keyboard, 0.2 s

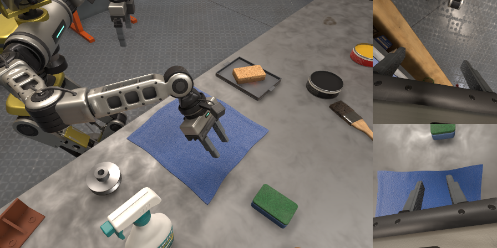R 83 542 380, 50 83 -26, -51 4 -86, 44. L -218 474 819, 0 100 0, 0 0 100, 110. Camera 633, 0 77 64, 100 1 0

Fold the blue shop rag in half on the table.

R> a12 f3 s46 i1 e5 j2 x4
